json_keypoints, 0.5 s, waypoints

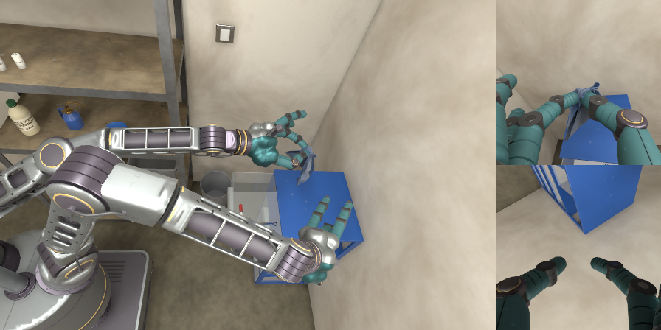R 12 -1019 1181, 29 -59 -75, 83 -23 51, 46, tips 0 -38 232, 37 164 206, 0 36 235, -37 164 207. L 350 -953 1300, 20 -93 -31, -97 -13 -23, 0, tips 0 17 234, 37 -124 233, 0 -10 235, -37 -124 232. Camera -264 -627 2049, 57 -13 -81, -5 -99 13
{"right": {"points": [-22.7, -948.1, 1270.9, -15.2, -1011.8, 1164.2, 39.7, -1027.1, 1197.7], "thumb": [0.0, -38.2, 232.0], "index": [36.8, 164.5, 206.3], "middle": [0.0, 36.1, 234.7], "ring": [-36.8, 164.1, 206.7]}, "left": {"points": [326.7, -841.5, 1337.0, 340.6, -954.6, 1298.2, 359.9, -952.0, 1302.7], "thumb": [0.0, 17.3, 234.0], "index": [36.8, -124.3, 232.6], "middle": [0.0, -10.3, 235.4], "ring": [-36.8, -124.4, 232.4]}}

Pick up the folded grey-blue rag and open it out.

{"right": {"points": [-37.1, -911.7, 1224.8, 4.4, -978.1, 1129.9, 24.2, -1004.4, 1172.3], "thumb": [0.0, -33.7, 231.8], "index": [36.9, 163.4, 206.4], "middle": [0.0, 31.2, 234.5], "ring": [-36.9, 164.1, 205.7]}, "left": {"points": [329.2, -823.4, 1332.7, 340.3, -931.1, 1280.0, 358.6, -931.3, 1288.0], "thumb": [0.0, -4.7, 224.1], "index": [36.9, -124.2, 232.6], "middle": [0.0, 16.7, 222.4], "ring": [-36.9, -124.3, 232.5]}}
